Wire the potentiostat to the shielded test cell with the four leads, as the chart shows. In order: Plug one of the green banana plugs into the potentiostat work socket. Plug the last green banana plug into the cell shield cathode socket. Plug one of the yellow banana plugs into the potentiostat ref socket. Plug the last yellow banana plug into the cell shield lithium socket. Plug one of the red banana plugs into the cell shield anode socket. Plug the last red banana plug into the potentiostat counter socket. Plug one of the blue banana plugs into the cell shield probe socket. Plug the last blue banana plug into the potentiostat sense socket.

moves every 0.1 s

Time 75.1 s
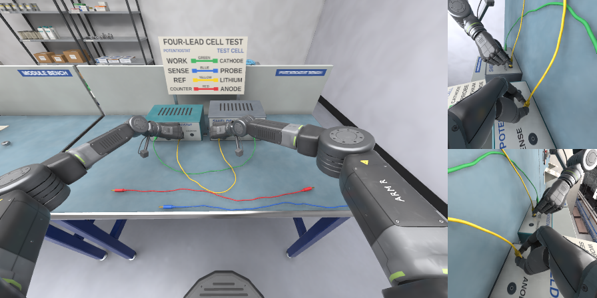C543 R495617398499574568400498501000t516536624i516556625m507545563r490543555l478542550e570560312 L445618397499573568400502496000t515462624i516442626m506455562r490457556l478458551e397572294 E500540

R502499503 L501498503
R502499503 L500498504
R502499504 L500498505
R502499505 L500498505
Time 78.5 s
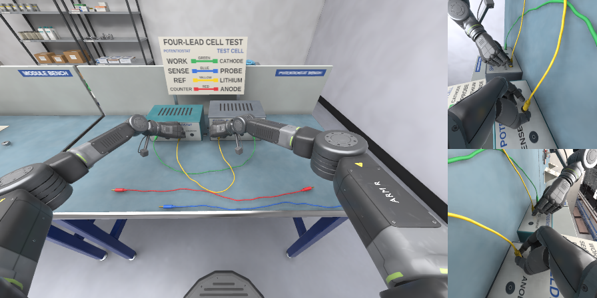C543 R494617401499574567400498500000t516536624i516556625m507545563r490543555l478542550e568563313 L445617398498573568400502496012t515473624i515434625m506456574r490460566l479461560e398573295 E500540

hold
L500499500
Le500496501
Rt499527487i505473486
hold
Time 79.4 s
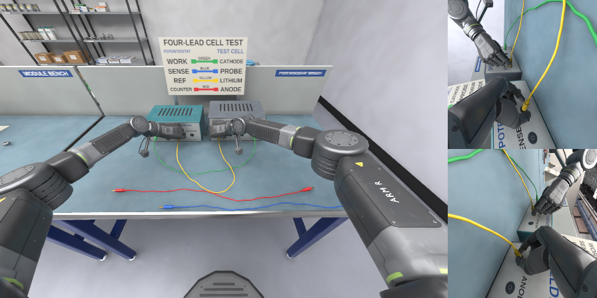C543 R494617400499574568400498501000t513538623i519556625m507545563r490543555l478542550e568562313 L445619398498573568400501496012t515473624i515434625m506456574r490460566l479461560e398572295 E500540

R502501496t502515495i500483493 L502502498
Rt507511497i499484493 L502500498
hold
hold
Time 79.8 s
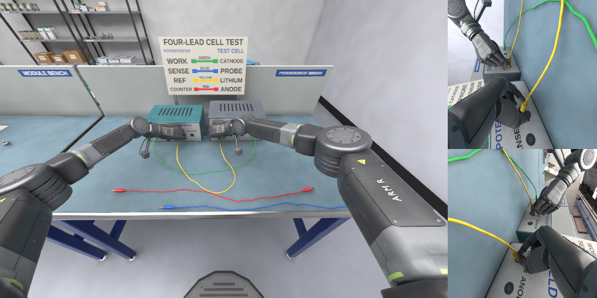C543 R494617400499573568400498501000t510542622i517552624m507545563r490543555l478542550e569560312 L445619397498573568400502496012t515473624i515434625m506456574r490460566l479461560e398573294 E500540

Ri502487495
Rt506505499i501492498r500500501l500500501
Rt505500500i500497499m500500502r500499502l501499502
Ri501496499m500499503r500498503l501499503
Rm500499504r500499503l501499503
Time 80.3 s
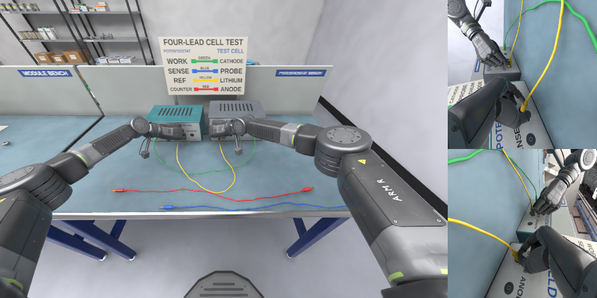C543 R494616400499573568400498501000t511541622i517553625m507544565r490542558l479541553e569560312 L445619398498573568400501496012t515473624i515434625m506456574r490460566l479461560e398573294 E500540

hold
hold
Rt503501500m500500501r500499501l500500501 L501498498
hold
hold
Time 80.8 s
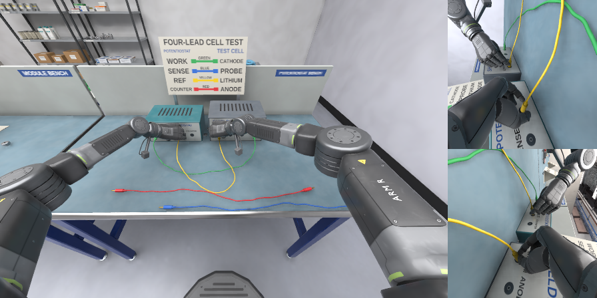C543 R494616400499573568400498501000t511541622i517552625m507544568r490541561l478540555e569560313 L445619397498573568400501496012t515473624i515434625m506456574r490460566l479461560e397573294 E500540

Rt502501500m500500501r500500501
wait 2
R501499499500500500500t501501500
hold
Rt504502500
Ri500495498
R501499498
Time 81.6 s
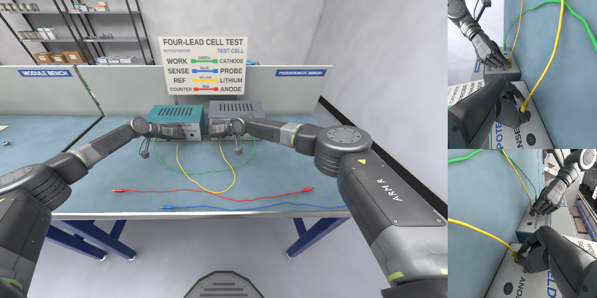C543 R494616400499573568400498501000t512541623i517552625m507544569r490541561l478540555e569560312 L445619397498573568400501496012t515473624i515434625m506456574r490460566l479461560e397573294 E500540

hold
R501499499
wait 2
Rt503502500i500497499
Rt503496501i500503500m500500502r500500502l500500502
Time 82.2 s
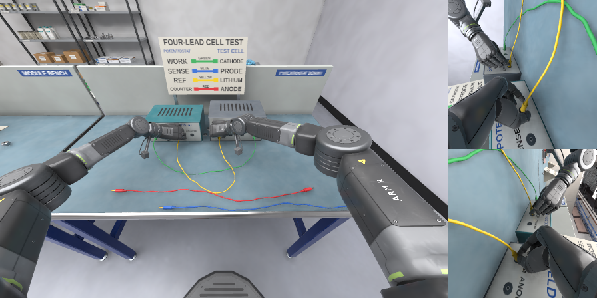C543 R494616400499573568400498501000t512540623i517552625m507544569r490541561l478540555e569559312 L445619397498573568400501496012t515473624i515434625m506456574r490460566l479461560e397572294 E500540

Rt503490502i499511501m499500505r500499503
Rt502488502i498514501m499500505r500499504
Rt502489501m500500502l500500502
Rt501494500m500500501r500500502
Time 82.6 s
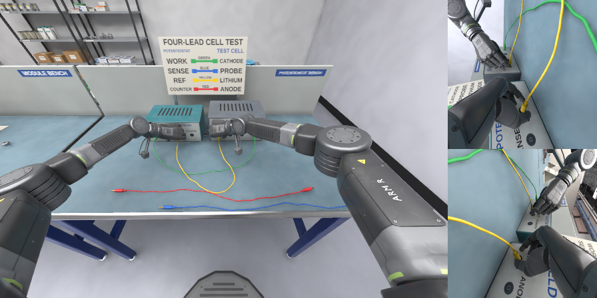C543 R494616400499573568400498501011t515528625i515565626m506544574r490540565l478540558e568560312 L445619397498573568400501496012t515473624i515434625m506456574r490460566l479461560e397572293 E500540

Rt500498500
Rl501499501
Rt500501500
hold
R501500498
R503503498
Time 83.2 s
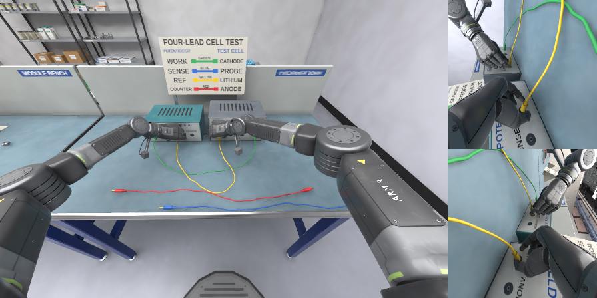C543 R494617399499573568400498501012t515528624i515566626m506544574r490540566l479539559e568560312 L445619397498573568400501496012t515473624i515434625m506456574r490460566l479461560e397572293 E500540

R504504497
R503503497
R502502498500500499500
R502501498
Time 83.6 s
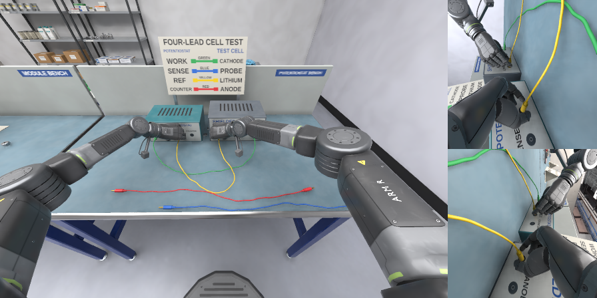C543 R495619399500573568400499501012t515528624i515566626m506544574r490540566l479539559e569560312 L445619397498573568400501496012t515473624i515434625m506456574r490460566l479461560e397573293 E500540

hold
hold
Rt500503500i500497500 Lt500498500
Rt500505500i501494500 Lt500496500i500503500
Rt500505500i501494500 Lt500496500
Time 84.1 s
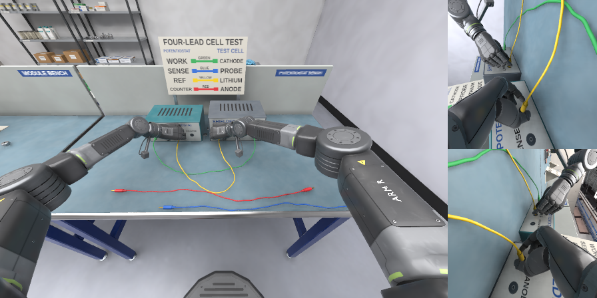C543 R495619399500573568400499501008t515530625i515563626m506544574r490540566l479539559e569560312 L445619397498573568400501496010t515471624i515434625m506456574r490460566l479461560e397573293 E500540

Rt500505500i501494500 Lt500496500i501503500
Rt500505500i501494500 Lt500496500i501504500
Rt500505500i500499500 Lt500496500
Rt500504499i500494498 Lt500496500i500503500
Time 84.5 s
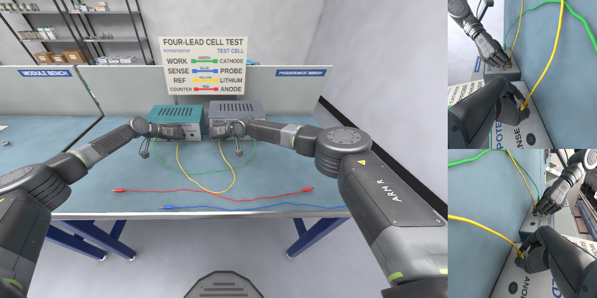C543 R495619399500573568400499501002t515534625i516559627m506544574r490540566l479539559e569560312 L445619397498573568400501496004t515466624i516439625m506456574r490460566l479461560e397573293 E500540

Rt501513495i502484494m500500498r500500498l500500499 Lt500501500i500503500
Rt502521491i504475489m500500497r500500497l500500497 Li500504500
Rt503524489i505473487m500500497 Lt500496499i500502499
Rt503524490m500500497r500500497l501501497 Lt501485496i502511496m500500498r500500498l500500498
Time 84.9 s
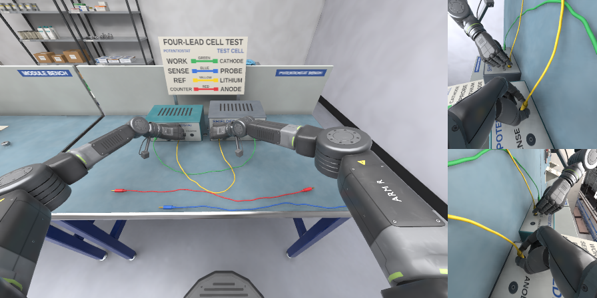C543 R495619399500573568400499501000t515536624i518557626m506544571r490540564l479539557e569560312 L445619397498573568400502496003t515467624i516441625m506456574r490460566l479461560e397572293 E500540

Ri503474488m500500497r500500497 Lt502477492i503519492m500500497r500500497
Rt503521492i503476490m500500497r500500497l501501498 Lt502475490i504522490m500500497r500500497l501500497
Rt502514495i502484494m500500497r500500497l500500498 Li504523490m500500497r500500497
Rt502511497i501488496m500500497l500500498 Lt502479491i504520491m500500497r500500497l501499497
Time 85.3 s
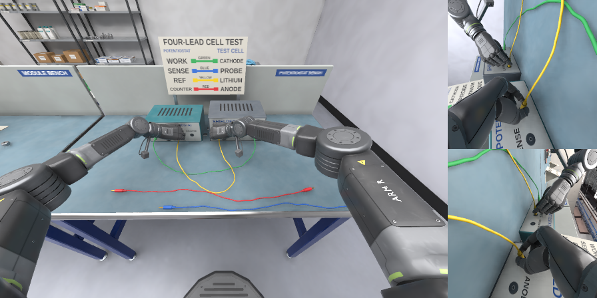C543 R495619399500574568400499501000t515536624i516557626m506544568r490540560l479540554e569560312 L445619397498573568400501496000t515463624i516442625m506456571r490460563l479461557e397572293 E500540

Rm500500497r500501497l500500498 Lt502487495i502513495m500500497r500500497
Rm500500497l500501498 Lt501486495i499514494m500500497r500500497l500500498
Rm500500497 Lt502484494i499517493m500500497r500499497l500500498
Rm500501498r499501499 Lt502489497i500511496m500500497l500500498
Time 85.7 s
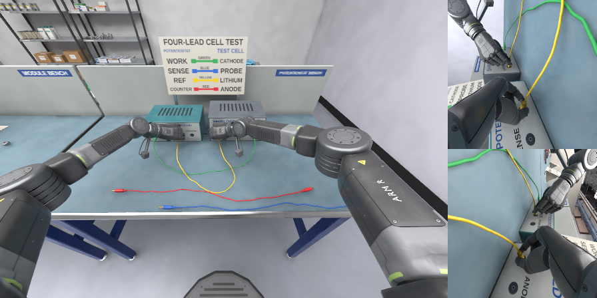C543 R495619399500573568400499501001t515535624i516558626m506544564r491541557l479541552e569560312 L445619397498573568400501496000t514463624i516442625m507456567r490460559l479460554e397573293 E500540

Lt503490497i502509497m500500497r500499498l500499498
Lm500500497r500499498
Ri502487495r500501499 Lm500499498l500499499
hold
Lm500499499r499499499l500499499
hold
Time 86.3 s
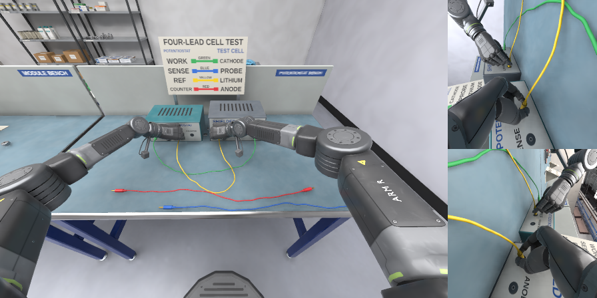C543 R495619399500574568400499501001t515535624i516558626m506545563r490542556l479541551e569560312 L445619397498573568400501496001t515464624i517442625m507455563r490458556l478458551e397572293 E500540

hold
Lt502487496i501511496r500499500
L501498500i501512496
L501498501
L501498502t502485495i502513495
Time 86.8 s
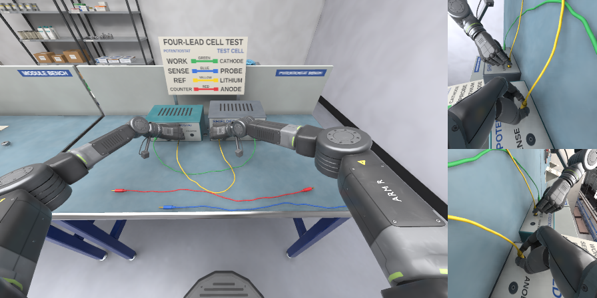C543 R495619399500573568400499501001t515536624i516558626m506545563r490542556l479541551e569560312 L445619397499574568400501496000t516463624i516442625m507455563r490457556l478458551e398573294 E500540

L501497503t502482494i502516494
L500497503t502479492i503519492
L500497504t502477490i504521490
L500498505t503474489i505524489
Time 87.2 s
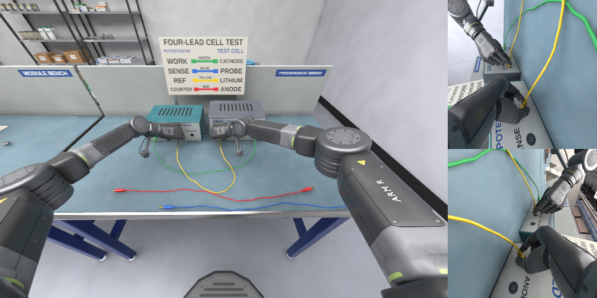C543 R495619399500573568400499501001t515535624i516558626m506545563r490542556l479541551e569561313 L445619398499574568400501497000t517463624i516442624m507455563r490457556l478458551e398573295 E500540

L500498505t502471486i505526487
L499498505
Rt503514495i503484494r500501499 L499497505
Rt503517494i503482493 L499497505t501472487i505525488
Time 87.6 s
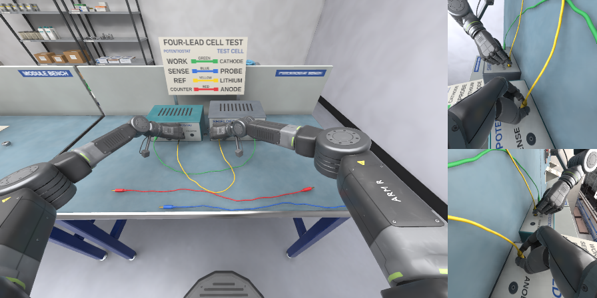C543 R495619399500573568400499501001t515536624i516558626m506545563r490542556l479541551e569561313 L445620399499574567400502497000t517462624i516442624m507455563r490457556l478458551e399573295 E500540

Rt504518493i504481492
hold
Rt503514495i502483494
Rt502515495i499482493
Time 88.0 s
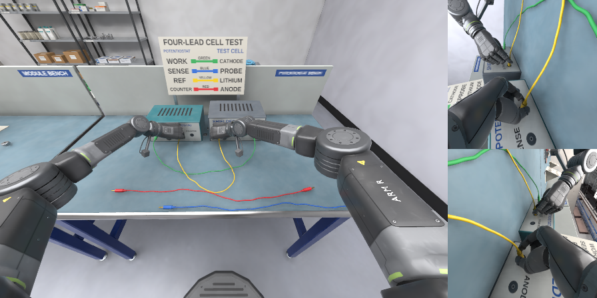C543 R495619399500573568400499501000t516537624i520557626m506545563r490543556l479541551e569561312 L445620399499574567400501497000t517462624i516442624m507455563r490457556l478458551e399573295 E500540

Rt503518493i500479491
Rt504511496i501485494m500500499l500501499
Rt504510497i501487495
Ri502488496 L500497502t501473488i505524489
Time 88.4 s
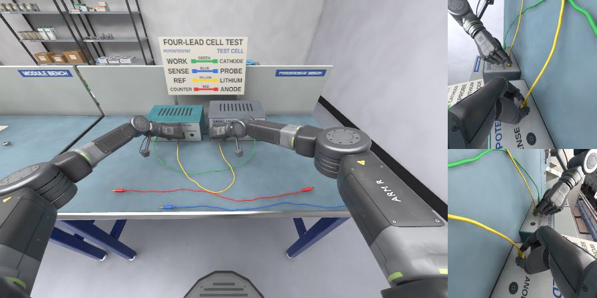C543 R495619399500574568400499501000t515536624i516557626m506545562r490543555l478542550e569561312 L445619399499574568400502497000t517462624i516442624m507455563r490457556l478458551e399573295 E500540

L500497500t500475489i504522490
R501498498 L501497499t500477490i504521491
Rt504510497i502489496 L502497497t500478491i503520492
R501497497t503510497 L503497496t500479491i503519492
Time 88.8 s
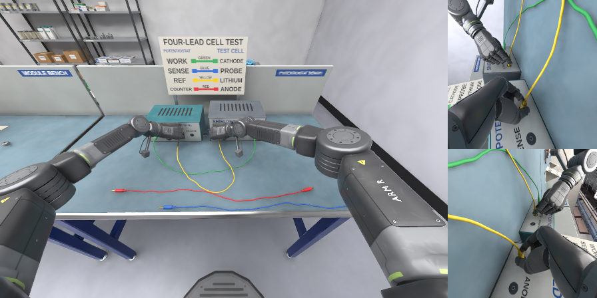C543 R495619399500574568400499501001t515535624i516557626m506545562r490543555l478542550e569560312 L445619398498573568400501496000t516463624i516442625m507455563r490457556l478458551e399573294 E500540

Lt500481493i503518493
L502497497t500485494i502514495r500500499
Lt501483493i502516493
Rt503512496i502487496 Lt501488496i502511496
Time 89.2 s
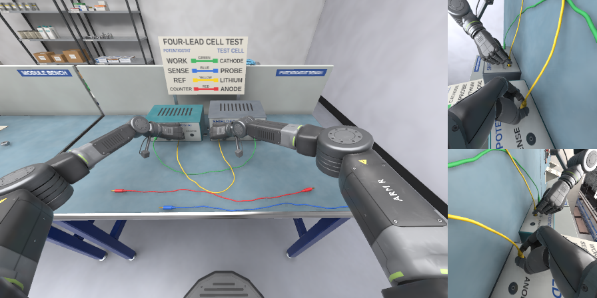C543 R495619398500573568400499501001t516535624i516557626m506545562r490543555l478542550e570560312 L445619398498573568400501496000t515463624i516442625m507455563r490457556l478458551e398573293 E500540

Rt503514495i502485494l500500501 Lt501487496i502512496
Rt503516494i502483493 Lt501485495i501513495
Rt504518493i503481492 Lt501482493i502515494
Rt504520492i504480491 Lt502480492i503517493
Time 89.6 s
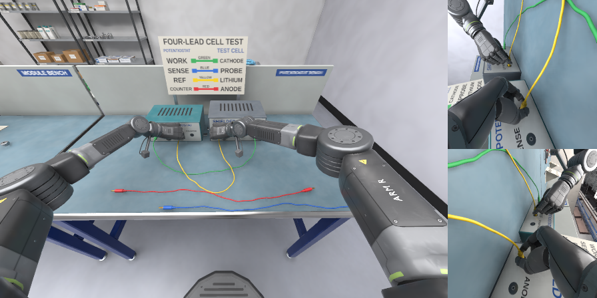C543 R495619398500573568400499501000t516536624i517557626m506545562r490543555l478542551e570560312 L445619398498573568400501496000t515464624i516442625m507455563r490457556l478458551e398573293 E500540

Rt504521492i503479491 Lt502479492i503518493
Ri500478490
hold
R500497497500500501500t503511496i500488495 Lt501488496i502510496
